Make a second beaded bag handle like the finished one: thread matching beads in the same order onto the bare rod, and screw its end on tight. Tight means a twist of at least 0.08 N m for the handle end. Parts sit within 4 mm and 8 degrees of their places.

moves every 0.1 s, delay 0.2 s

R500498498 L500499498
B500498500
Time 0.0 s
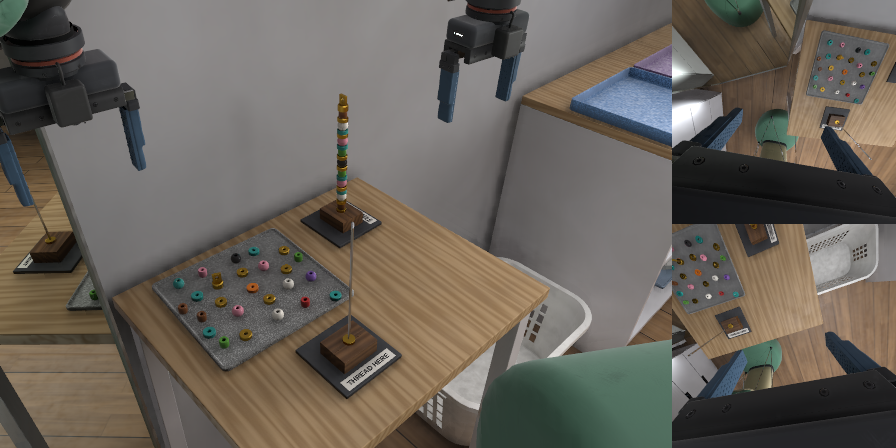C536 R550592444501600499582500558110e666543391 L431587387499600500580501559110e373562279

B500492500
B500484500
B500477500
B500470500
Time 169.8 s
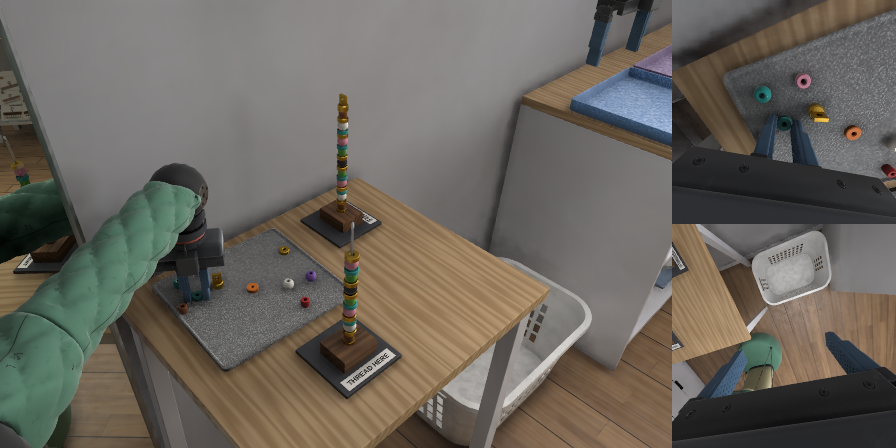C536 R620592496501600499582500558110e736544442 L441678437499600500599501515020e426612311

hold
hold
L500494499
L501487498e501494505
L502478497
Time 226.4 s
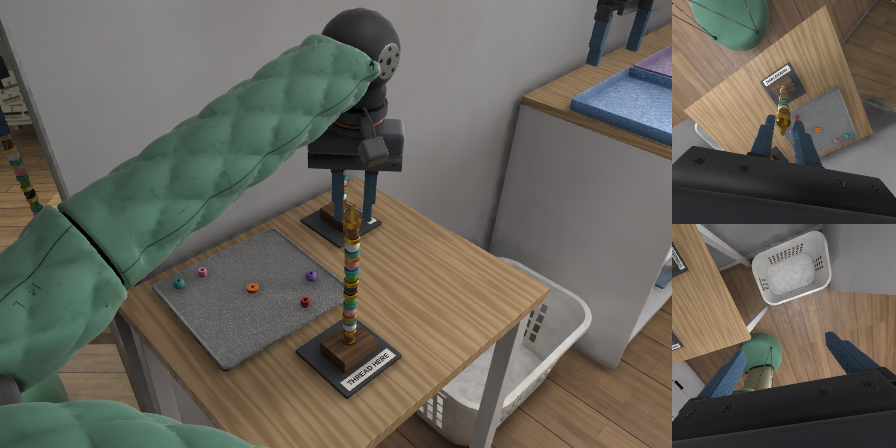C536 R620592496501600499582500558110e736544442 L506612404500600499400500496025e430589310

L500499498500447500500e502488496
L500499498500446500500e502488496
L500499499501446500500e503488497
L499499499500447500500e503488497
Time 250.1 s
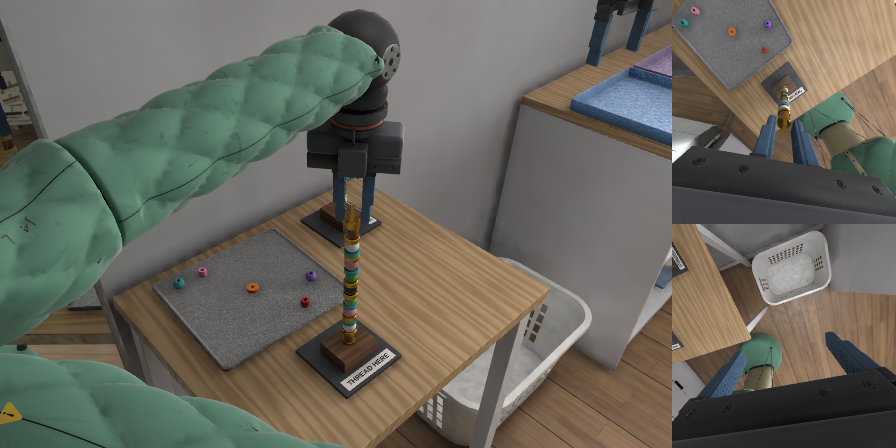C536 R620592496501600499582500558110e736543442 L506613406499600500599501486020e435566301

hold
L499499498500500500497
hold
L500498498501500500497
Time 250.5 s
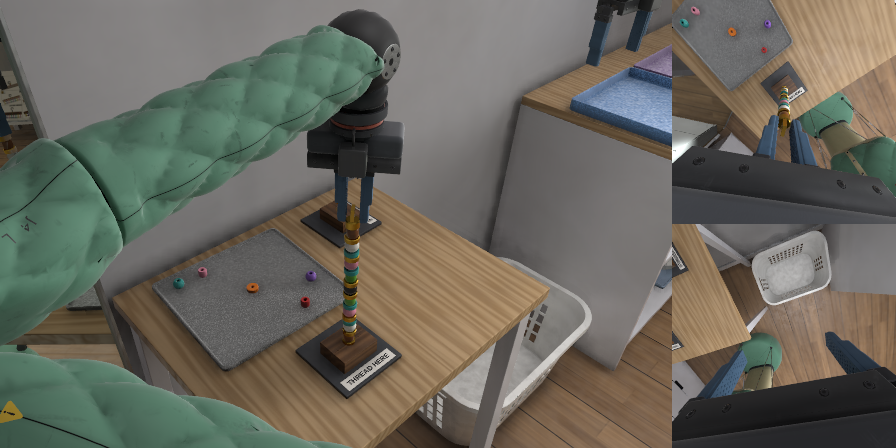C536 R620592496501600499582500558110e736543442 L506613406499600500599501486014e435566301

hold
L500499499500500500497
hold
L500499499500500499497
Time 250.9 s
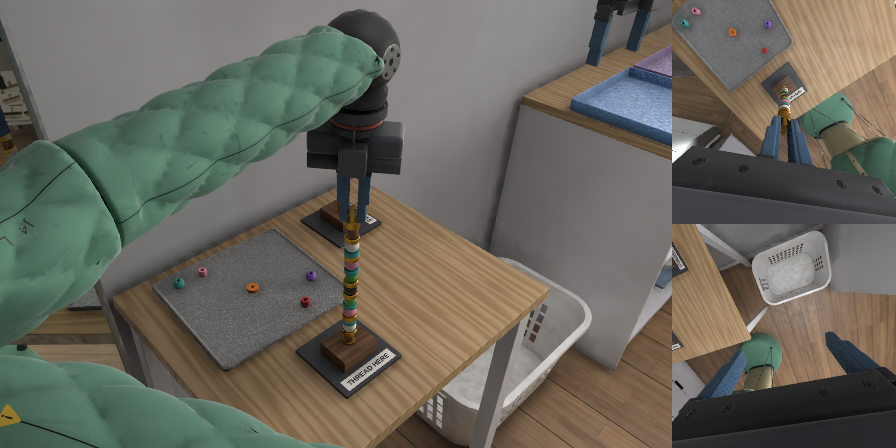C536 R620592496501600499582500558110e736543442 L506613406499600500599501486006e435566301

hold
hold
hold
hold
L500499498500508500508
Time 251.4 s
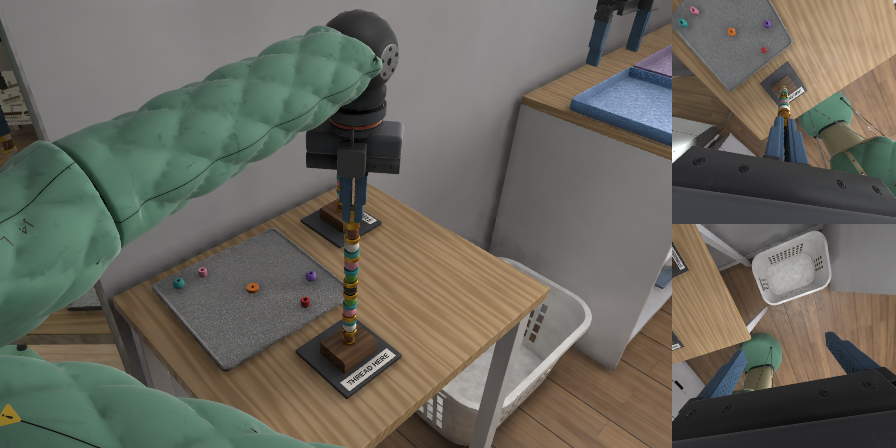C536 R620592496501600499582500558110e736543442 L506613406500600500599500486004e435566301

L500499498500518500500
L500499498500531500500e497510506
L499499499500541500500e496512507
L499499499500545500500e495515508
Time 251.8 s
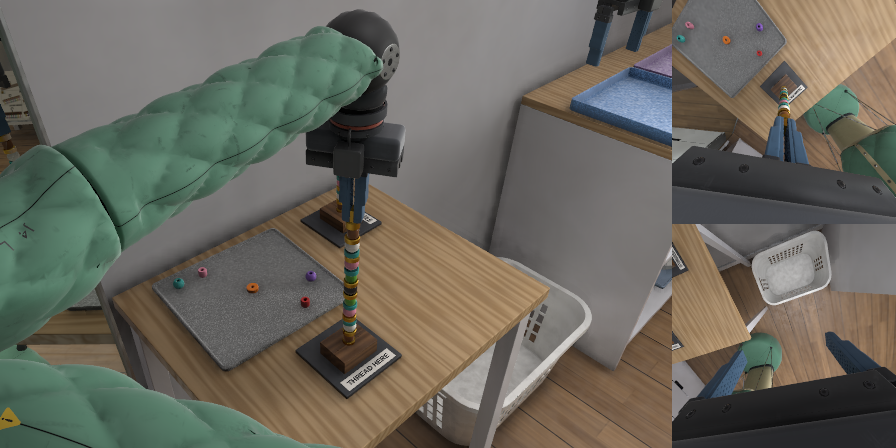C536 R620592496501600499582500558110e736543442 L506613406499600500592501461004e434568302

L500499498500546500500e495515508
L500499498500546500500e496515508
L500499499500547500500e496515508
L500499499500547500500e496515509
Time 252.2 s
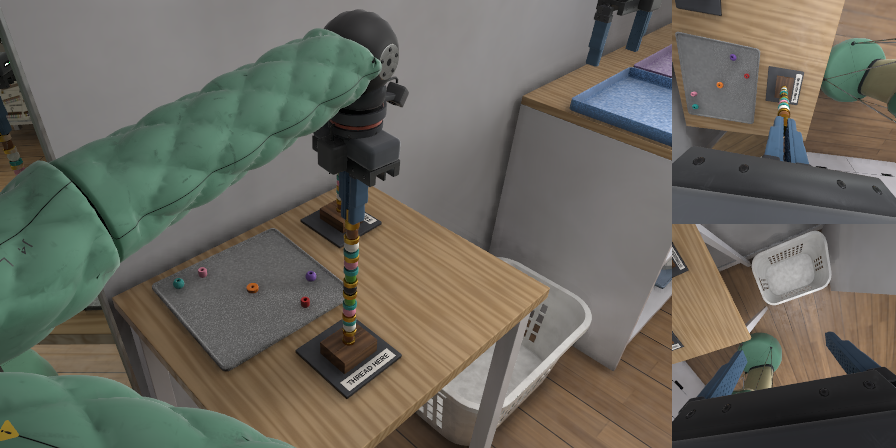C536 R620592496501600499582500558110e736544442 L506613405500600500546500411004e433574304

L500499498500547500500e496515508
L500499498500546500500e496514508
L500499499500546500500e496515508
L500499499500547500500e497515508
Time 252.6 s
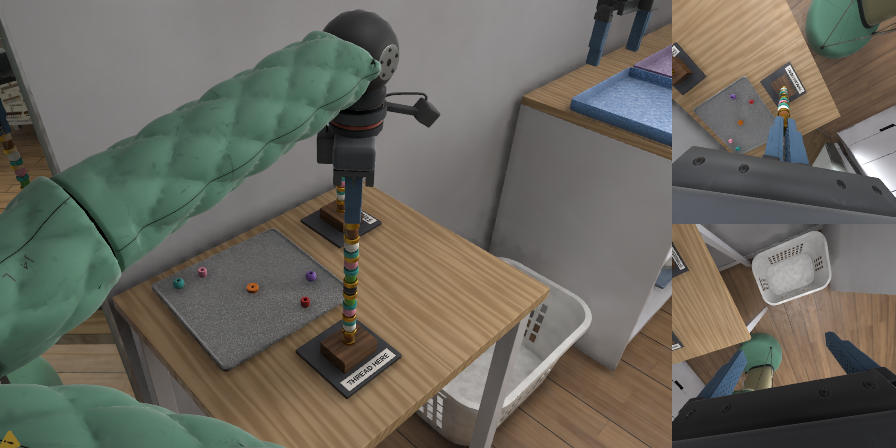C536 R620592496501600499582500558110e736544442 L506613405500600500468500405004e431580306

L500499498500547500500e497515508
L500499498500546500500e497514508
L500499499500546500500e497514508
L500499499500546500500e498515508
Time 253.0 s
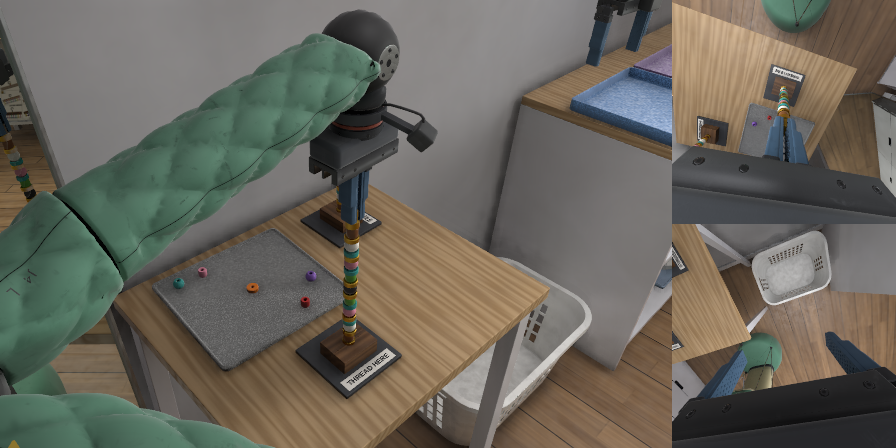C536 R620592496501600499582500558110e736543442 L506613405500600500419500441004e430585308

L500499498500544500500e498514508
L500499498500536500500e498512507
L500499499500526500500e499509506
L500499499500514500500
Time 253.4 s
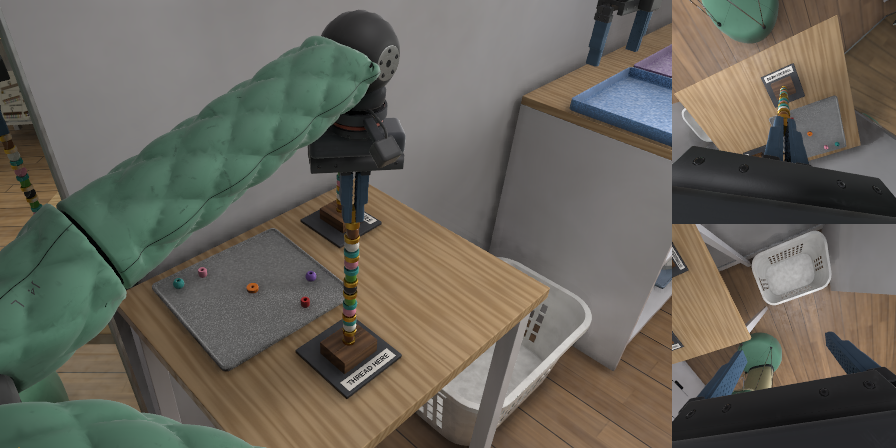C536 R620592496501600499582500558110e736543442 L505613404500600500400500506004e429590311

L500499499500505500500
hold
L500499498
L500499498500500500521
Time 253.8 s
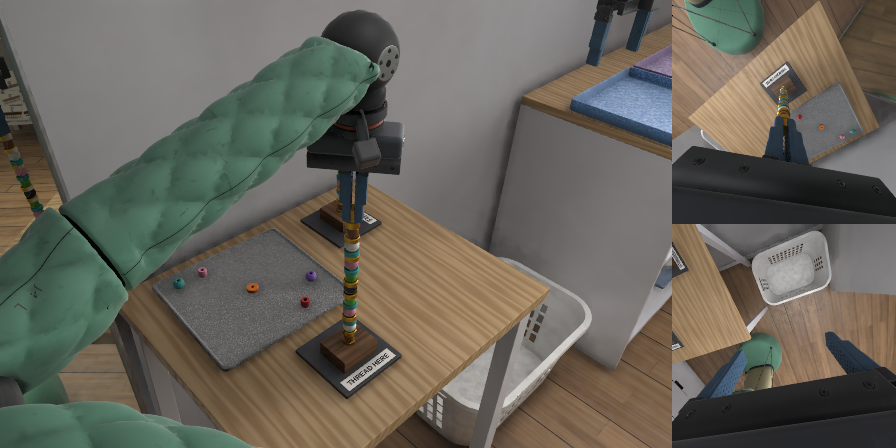C536 R620592496501600499582500558110e736544442 L505613404500600499401500514004e429591311

hold
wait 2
L500498498500499500500
L500498498500492500500
L500499499500482500500
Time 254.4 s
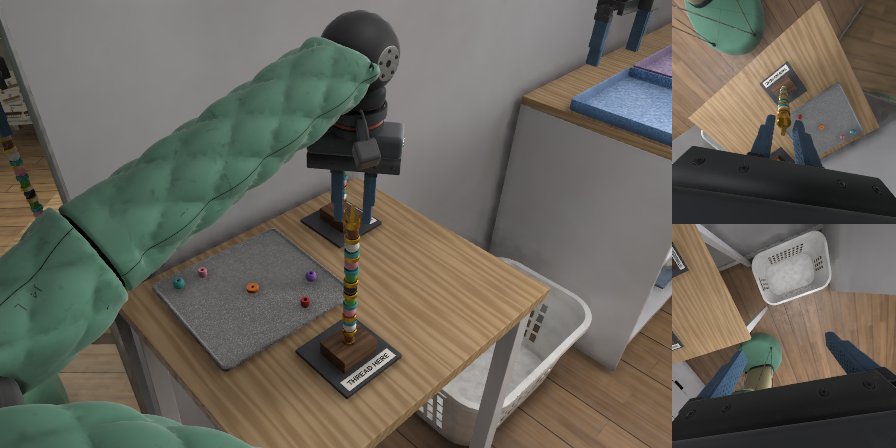C536 R620592496501600499582500558110e736544442 L505613404500600499401500514025e429591311

L500499499500467500500e501493498
L500499498500454500500e502488496
L499498498501448500500e502488495
L500499498501447500500e502488496
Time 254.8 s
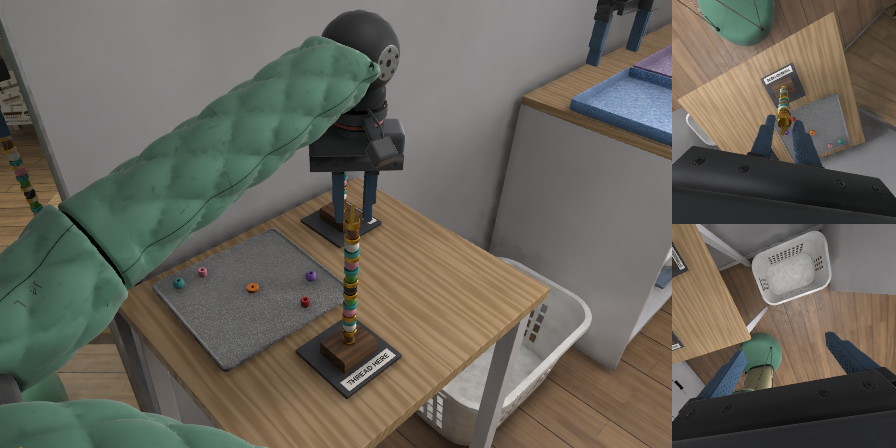C536 R620592496501600499582500558110e736544442 L506613404501600499403500477025e430587309

L500499498500447500500e502488497
L500499499500446500500e503488497
L499498499500445500500e503488497
L499498499500446500500e503488497
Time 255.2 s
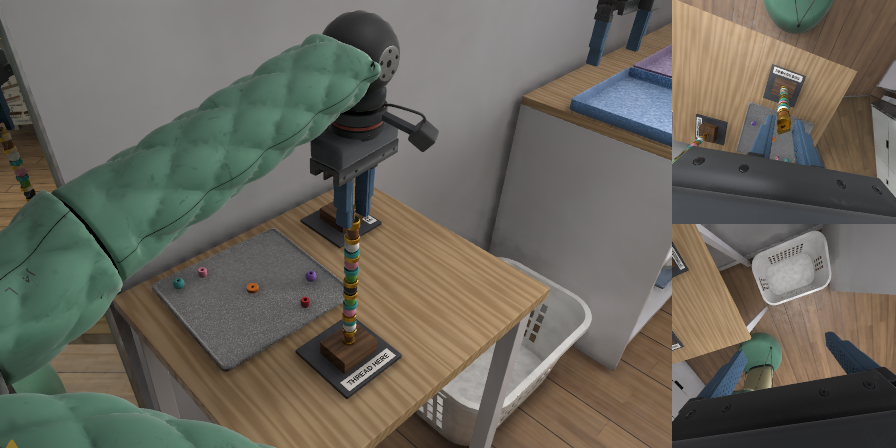C536 R620592496501600499582500558110e736543442 L506613405501600500458500409025e431581307

L500498498500447500500e504487497
L500499498500447500500e504487497
L500499499500446500500e504487498
L500499499500447500500e504487498
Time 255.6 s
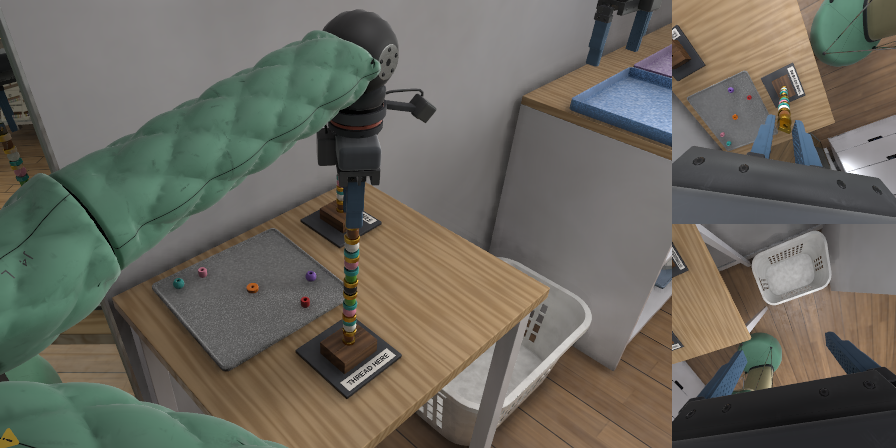C536 R620592496501600499582500558110e736544442 L506613405500600500528500404025e433575304

L500499498500447500500e505487498
L500498498500447500500e505487498
L500499499500460500500e504490500
L500499499500473500500
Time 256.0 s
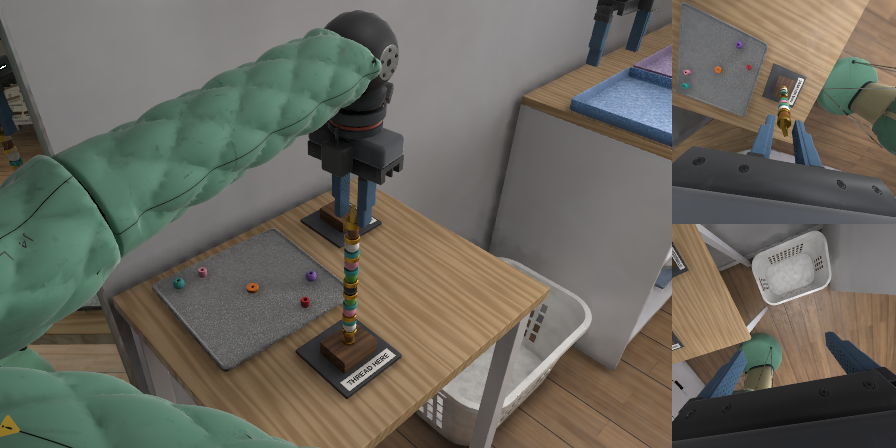C536 R620592496501600499582500558110e736544442 L506613406500600500588500453025e435568302

L500498498500487500500
hold
hold
hold
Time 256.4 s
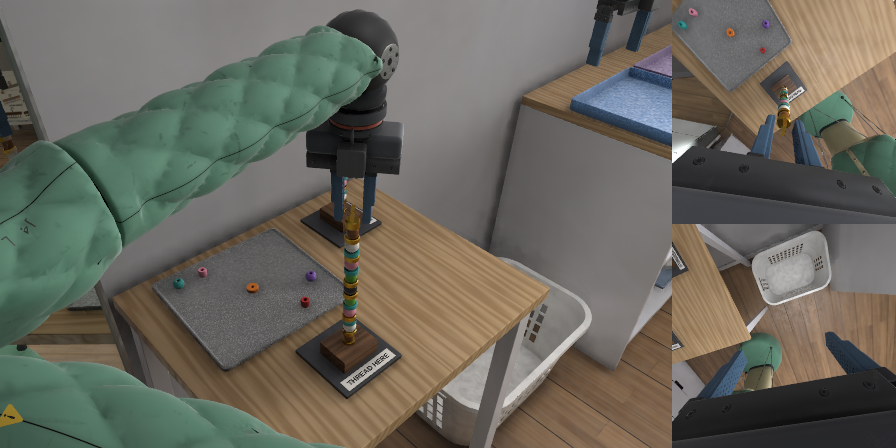C536 R620592496501600499582500558110e736544442 L506613406500600500599500486025e435566301

L500499499501500500497
L500499499501500500496
L500499498500500500508
L499499498500500500508
hold
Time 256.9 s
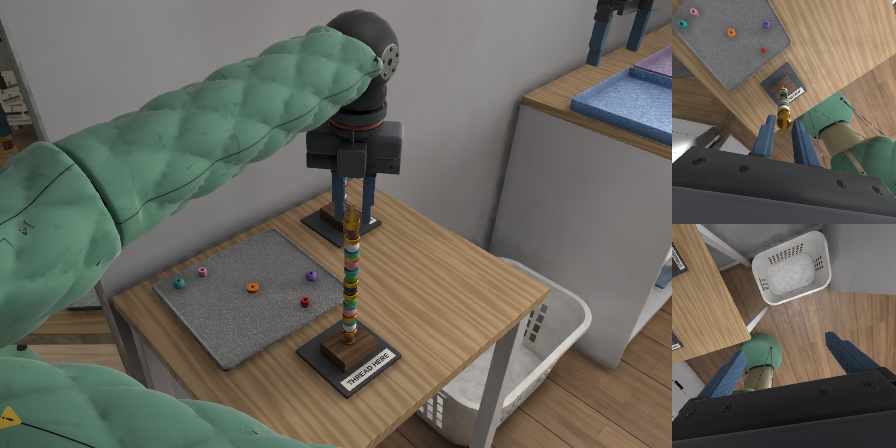C536 R620592496501600499582500558110e736544442 L506613406500600500599500486023e435566301

L500499499
L500499499500500500497
hold
L500499498500500500497
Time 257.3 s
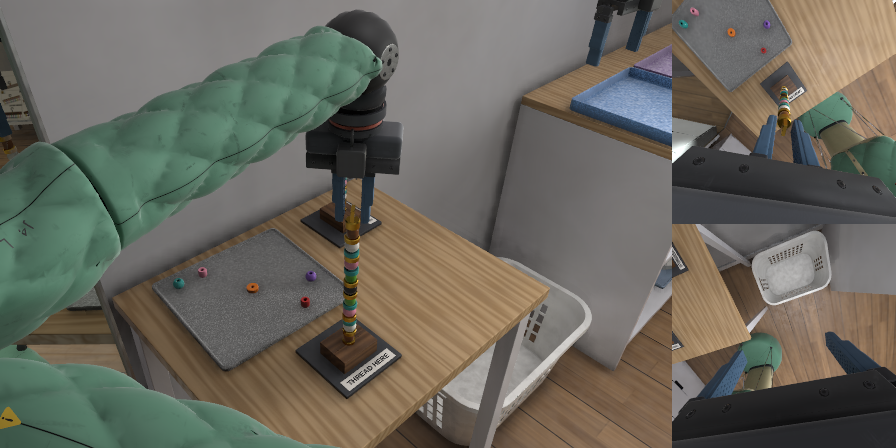C536 R620592496501600499582500558110e736544442 L506613406500600500599500486019e435566301

hold
L500499498500500500497
hold
L500499499500500500497
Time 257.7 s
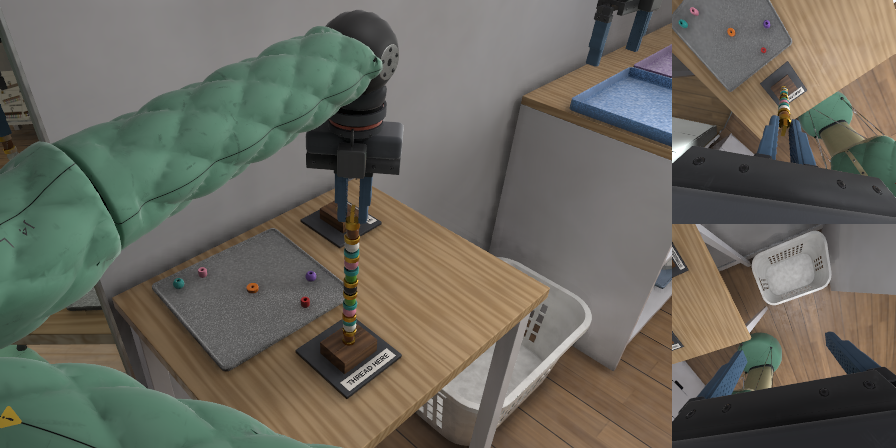C536 R620592496501600499582500558110e736544442 L506613406500600500599500486013e435566301

hold
L500498499500500500497
hold
hold
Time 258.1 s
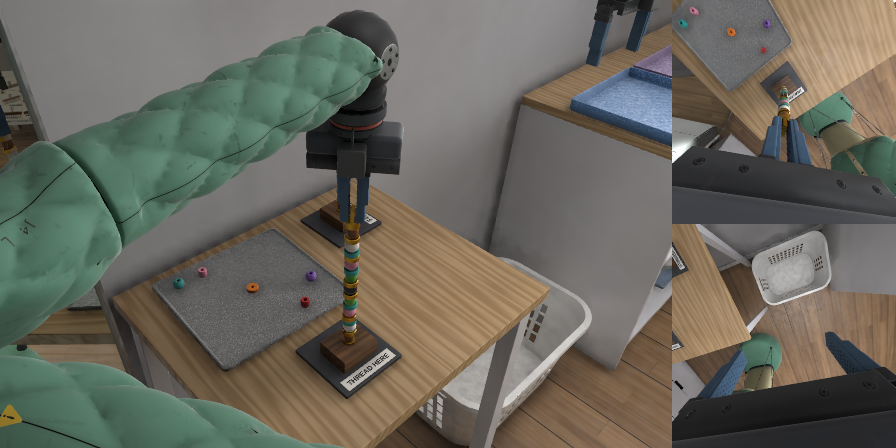C536 R620592496501600499582500558110e736544442 L506613406499600500599501486004e435566301

L500499498
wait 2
L500499498500508500500
L500499498500517500500
L499499498500530500500e496510506
L499499499500542500500e496513507
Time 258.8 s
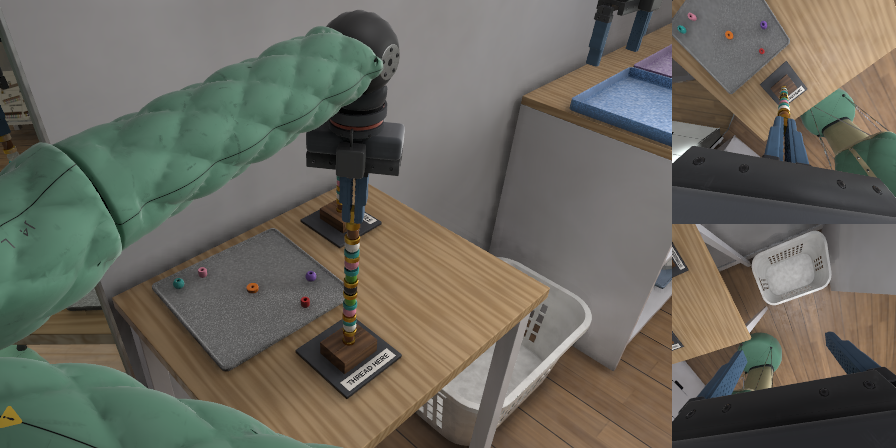C536 R620592496500600499582500558110e736544442 L506613406499600500597501474004e435568301

L500499499500548500500e495515508
L500499499500547500500e495515509
L500499498500538500500e496512507
L500499498500528500500e497510506
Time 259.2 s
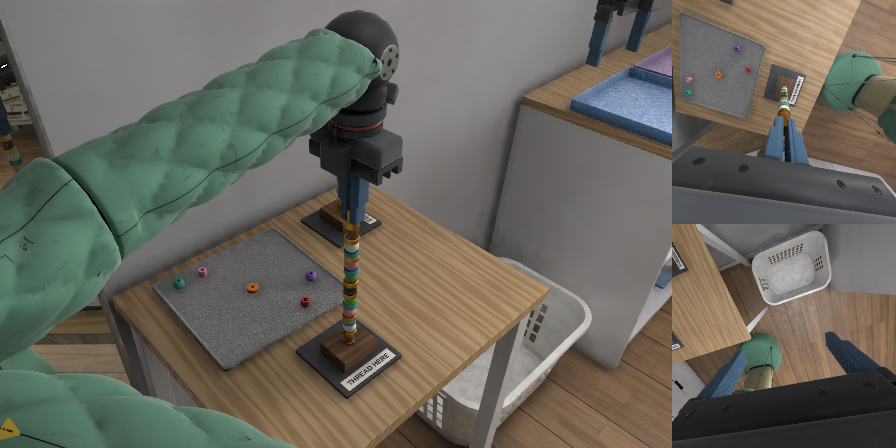C536 R620592496501600499582500558110e736543442 L506613406500600500560500420004e433573303

L500499498500515500500
hold
hold
L500499499500507500500
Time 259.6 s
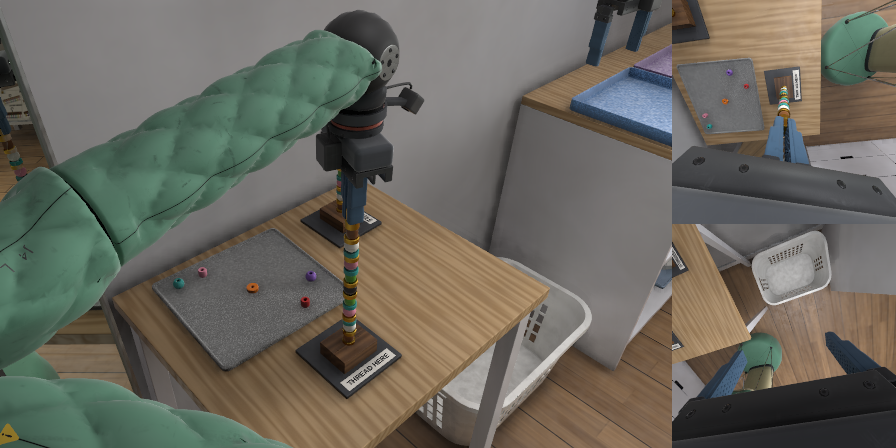C536 R620592496501600499582500558110e736543442 L506613405500600500537500407004e432575304

L500499499500517500500
L500499499500531500500e498510506
L500499498501542500500e497512506
L500499498500547500500e496515507
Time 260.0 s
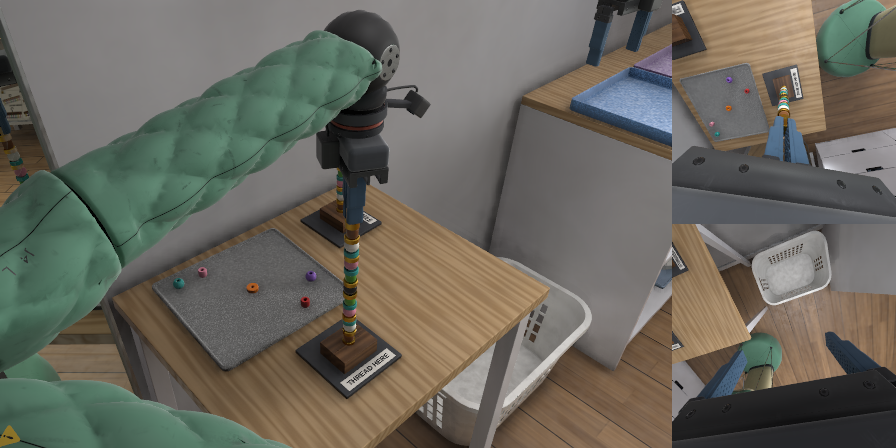C536 R620592496501600499582500558110e736544442 L506613405500600500503500400004e432577305

L499499498500546500500e497515508
L500499499500538499500e497513507
L500499499500528499500e498509506
L500499498500515500500
